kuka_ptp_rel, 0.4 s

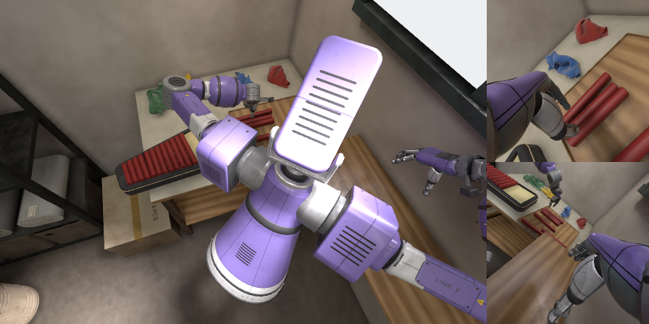R joints 70 93 -16 125 125 -79 -24, 331 -270 372, 0 0 -100, 47 88 0, 96, tips 15 -12 123, 21 106 124, 4 106 125, -13 107 122. L joints 111 80 -106 120 46 -73 93, 439 380 123, -6 -5 -100, -75 -66 8, 17, tips 15 -24 124, 15 -70 125, 7 -43 74, -10 -40 66. Torso joints 454. Base. Camera -229 -63 1006, 41 30 -86, 60 -80 0

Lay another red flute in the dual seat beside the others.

R: PTP_REL {A1 0.00, A2 -0.11, A3 0.07, A4 0.02, A5 -0.08, A6 -0.07, A7 0.11}
L: PTP_REL {A1 -2.52, A2 -9.52, A3 -0.52, A4 -1.55, A5 -3.48, A6 -9.96, A7 17.46}
L: GRIP(17.7)
